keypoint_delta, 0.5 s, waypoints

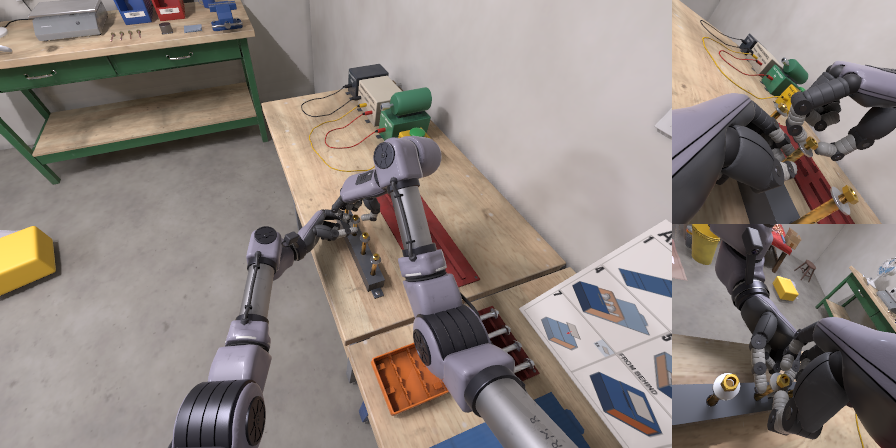R 47 559 460, 1 100 1, -97 1 24, 13, tips 15 27 109, 23 66 110, 5 44 74, -11 40 66, -27 37 59. L 41 586 455, 99 16 2, 2 0 -100, 5, tips 15 -38 124, 21 -58 125, 5 -58 125, -12 -43 56, -28 -41 51. Base. Head -16 52. Camera 1457, 0 78 62, 100 0 0

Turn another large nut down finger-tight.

R499498500502500515493500482t500500500i500501500m500500500r500500500l500500500 L500500500500501504500501495t502485494i499509497m500506498r500500500l500500500 B500500500
